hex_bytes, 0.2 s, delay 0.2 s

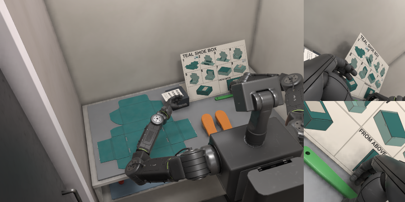R 399 1164 1319, -1 100 3, -26 -3 96, 33, tips 12 16 105, 17 61 105, 4 61 106, -10 62 102, -23 64 92. L 76 1019 1121, 96 0 26, 26 0 -96, 54, tips 13 -6 104, 18 -72 105, 3 -72 105, -11 -73 102, -23 -74 91. Base. Camera 1203, -6 67 74, 100 9 0

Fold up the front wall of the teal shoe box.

86B74C6DB8008008009AC80080080080080080080080080080080080080080080080080080080080080056C800800800800800800800800800800800800800800800800800800
